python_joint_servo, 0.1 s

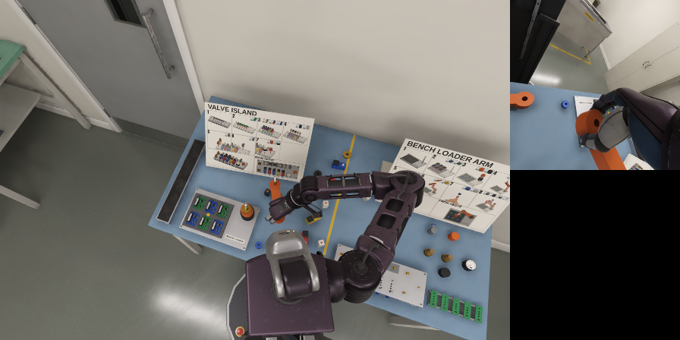R joints 74 45 -103 127 82 -43 -38, 310 -18 995, 11 5 -99, -40 92 0, 36, tips 14 14 105, 20 63 105, 5 63 105, -8 36 47, -18 35 43. Torso joints 802. Base. Camera 7 44 2076, 41 1 -91, -5 -100 -3
arm.servo_j([1.286, 0.782, -1.798, 2.215, 1.430, -0.750, -0.665])
arm.gripper.move(0.036)
arm.move_thumb(0.014, 0.014, 0.105)
arm.move_index(0.020, 0.063, 0.105)
arm.move_middle(0.005, 0.063, 0.105)
arm.move_ring(-0.008, 0.036, 0.047)
arm.move_little(-0.018, 0.035, 0.043)
torso.move(0.802)
base.move(0.000, 0.000, 0.000)

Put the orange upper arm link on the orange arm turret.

arm.servo_j([1.328, 0.658, -1.782, 2.104, 1.602, -0.802, -0.876])
arm.gripper.move(0.021)
arm.move_thumb(0.017, 0.052, 0.090)
arm.move_index(0.018, 0.043, 0.100)
arm.move_middle(0.005, 0.044, 0.098)
arm.move_little(-0.018, 0.034, 0.044)
